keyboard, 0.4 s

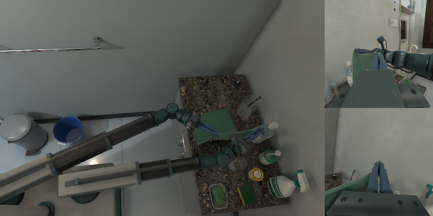R 535 896 337, 82 -17 55, 52 -17 -84, 4. L 320 900 321, 84 -15 -52, -53 0 -85, 4. Camera 2075, 7 90 44, 100 -7 0

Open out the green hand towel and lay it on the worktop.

R> a3 f27 w2 k4 q1 j5 x4 L> a3 f22 w1 i3 e1 j4 x4
